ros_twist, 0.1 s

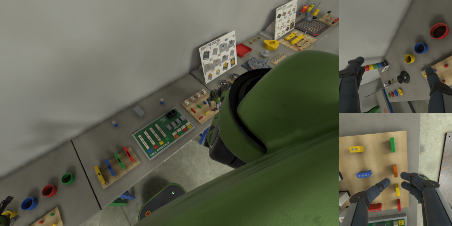R 384 -656 63, -6 0 -100, -100 0 6, 22, tips 0 -20 145, 12 19 147, -12 19 147. L 473 510 248, 63 47 -62, -50 -37 -78, 126, tips 0 75 145, 12 -74 147, -12 -74 147. Base. Head -37 57. Camera 88 -43 927, 43 -33 -84, -60 -80 0

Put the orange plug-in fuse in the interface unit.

right_twist: {linear: {x: -0.008, y: -0.038, z: -0.054}, angular: {x: 0.00, y: 0.00, z: 0.00}}
right_gripper: {position: 0.022}
right_thumb: {thumb_x: 0.000, thumb_y: 0.000, thumb_z: 0.000}
right_index: {index_x: 0.000, index_y: 0.000, index_z: 0.000}
right_middle: {middle_x: 0.000, middle_y: 0.000, middle_z: 0.000}
left_twist: {linear: {x: 0.000, y: 0.000, z: 0.000}, angular: {x: 0.00, y: 0.00, z: 0.00}}
left_gripper: {position: 0.126}
left_thumb: {thumb_x: 0.000, thumb_y: 0.000, thumb_z: 0.000}
left_index: {index_x: 0.000, index_y: 0.000, index_z: 0.000}
left_middle: {middle_x: 0.000, middle_y: 0.000, middle_z: 0.000}
cmd_vel: {linear: {x: 0.000, y: 0.000}, angular: {z: 0.00}}
head: {pan: 0.00, tilt: 0.00}
